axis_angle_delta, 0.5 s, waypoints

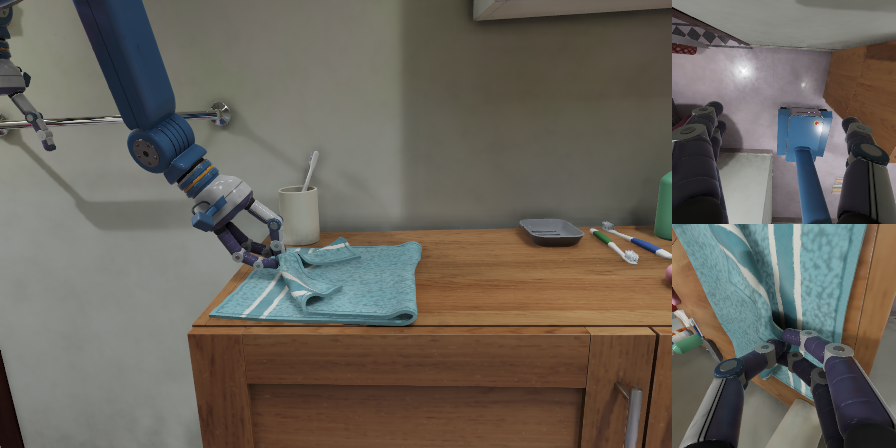R 541 -277 41, 12 -62 -78, 12 79 -61, 0, tips 0 -6 145, 12 6 145, -12 -8 142. L 659 225 220, 0 0 -100, 0 -100 0, 126, tips 0 75 145, 12 -74 147, -12 -74 147. Camera -153 -452 267, 96 11 -25, 10 -99 -5

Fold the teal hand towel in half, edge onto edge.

right position: 0.3 2.7 -0.4; rotation: 0.89 0.42 -0.19 5.5; thumb: 0.0 2.9 -2.0; index: 0.0 -2.3 -1.2; middle: 0.0 -1.3 -0.8
left position: 0.0 0.0 0.0
